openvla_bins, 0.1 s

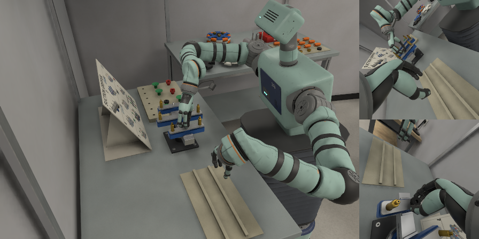R 26 15 1040, 3 81 58, -45 53 -72, 18, tips 12 24 105, 19 55 106, 3 54 105. L 129 151 829, 3 81 58, 31 55 -78, 36, tips 13 -15 104, 18 -64 105, 3 -63 105. Base. Camera 750, -3 -81 -58

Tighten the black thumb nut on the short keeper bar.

128 128 128 128 151 144 11 128 128 128 128 128 128 128 128 128 128 128 128 128 128 128 114 128 128 128 128 128 128 128 128 128 128 128 128
